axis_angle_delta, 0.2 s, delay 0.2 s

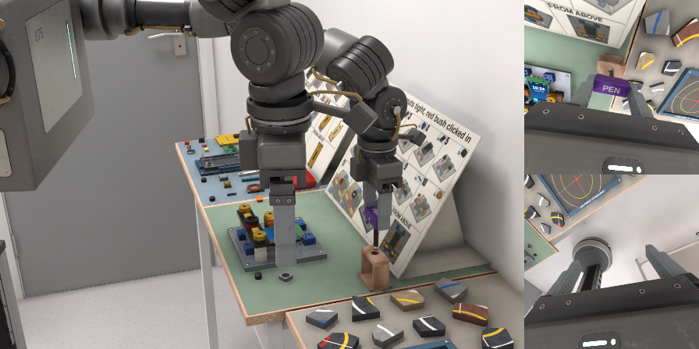R 487 -385 342, 0 0 -100, 0 -100 0, 110. L 647 50 137, 0 0 -100, 27 -96 0, 54. Base. Camera 495 -1078 699, -4 92 -39, 100 2 -5

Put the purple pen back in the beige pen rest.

right position: 0.0 0.0 0.0; rotation: 0.49 -0.87 0.07 0.1
left position: -0.2 0.0 -1.6; rotation: 0.86 0.50 0.14 0.1; gripper: 4.4
base: 0.0 0.0 0.0
